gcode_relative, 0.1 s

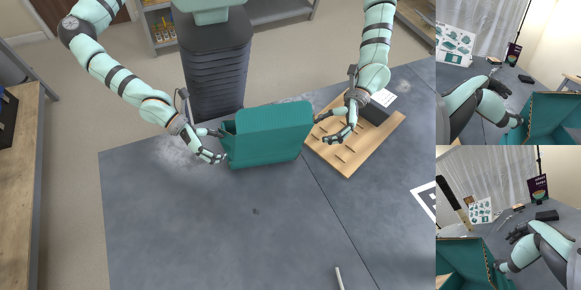R 648 -105 947, 12 89 -44, 99 -13 0, 45, tips 13 10 104, 18 68 105, 3 68 105. L 664 179 948, 0 -90 -44, -100 0 0, 46, tips 13 -10 104, 18 -68 106, 4 -69 105. Base. Camera 928 -170 1483, -47 9 -88, 22 97 -2

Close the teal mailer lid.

T1 G91 G1 X-0.9 Y2.1 Z0.0 A0.0 B0.0 C1.1 S45.3
T2 G91 G1 X-1.5 Y-2.6 Z-0.4 A0.0 B0.0 C-1.1 S45.5
